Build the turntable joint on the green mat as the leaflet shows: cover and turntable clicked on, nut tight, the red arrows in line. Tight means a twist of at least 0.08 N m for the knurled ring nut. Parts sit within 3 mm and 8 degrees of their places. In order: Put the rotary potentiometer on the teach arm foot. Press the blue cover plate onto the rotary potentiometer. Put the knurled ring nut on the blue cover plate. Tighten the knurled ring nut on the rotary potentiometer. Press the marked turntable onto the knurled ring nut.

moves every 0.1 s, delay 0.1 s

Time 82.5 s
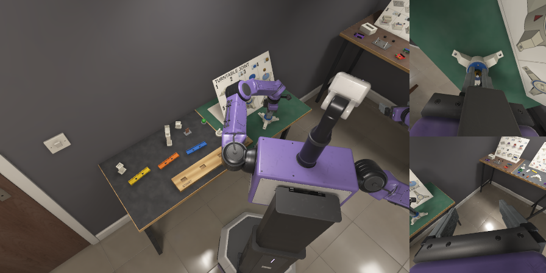C554 R702710444519550584598481489094e717742345 L594799505500600500514500599017e537705457

L499500500500569500500
L500500500500568501500
L500500500500568501500
L500500500500568501500
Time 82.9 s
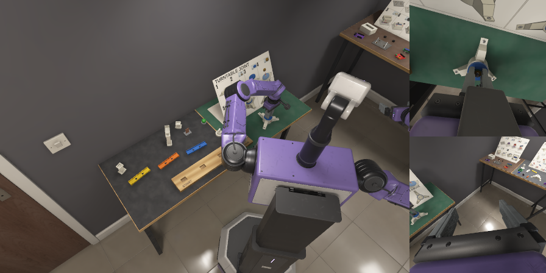C554 R702710444519550584598481489094e717742345 L594800505500600500583500556017e536706458

L500500500500569500500
L500500500500565500500
L500500500500545500500
L500500500500523500500
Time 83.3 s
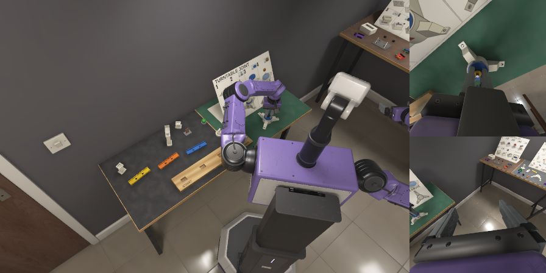C554 R702710444519550584597481489094e717742345 L594800505500600500598500479017e535708458

hold
hold
hold
L500500500500477500510
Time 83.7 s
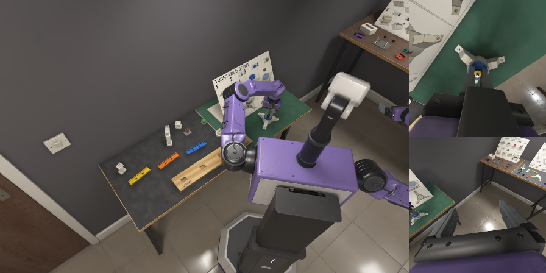C554 R702710444519550584597481489094e717742345 L594800505500600500595500468017e535708458

L500500500500454500509e504496499
L500500500500437500500
L500500500500433500500
L500500500500432500500
